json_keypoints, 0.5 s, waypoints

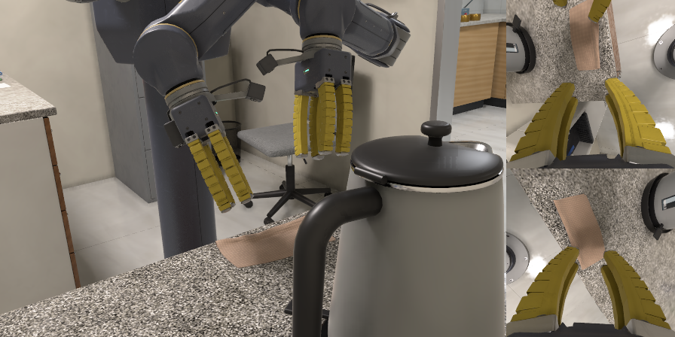R 496 -348 68, 50 -1 -87, 56 -75 34, 40. L 547 -201 108, 21 -36 -91, -85 40 -35, 49. Camera 939 -844 351, -60 73 -33, 78 62 -5
{"right": {"points": [435.9, -347.0, 171.6, 479.0, -325.4, 57.6, 513.1, -370.9, 77.9]}, "left": {"points": [522.0, -158.0, 216.9, 517.4, -186.9, 95.5, 576.2, -214.5, 119.6]}}

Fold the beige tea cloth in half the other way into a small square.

{"right": {"points": [481.6, -329.8, 185.4, 508.6, -310.8, 66.3, 516.2, -369.0, 73.5]}, "left": {"points": [557.5, -126.4, 258.2, 506.9, -112.5, 132.3, 624.3, -165.8, 146.0]}}
